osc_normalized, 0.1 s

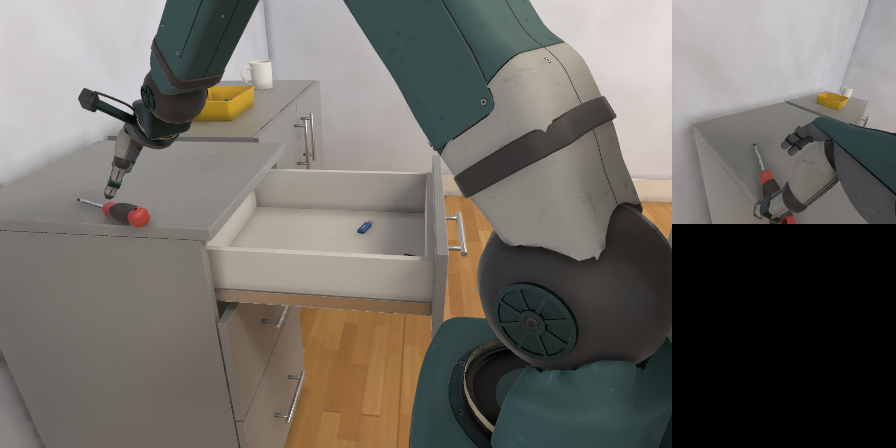R 632 -369 233, 57 10 -81, 35 -93 13, 77, tips 15 1 125, 21 93 125, 4 93 125. Camera 160 277 492, 16 -88 -45, -99 -16 -4

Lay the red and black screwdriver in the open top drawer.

[0.001, 0.000, -0.014, -0.007, -0.013, -0.007, -0.58, 0.000, 0.007, 0.000, 0.000, -0.008, 0.000, 0.000, 0.000, 0.000]
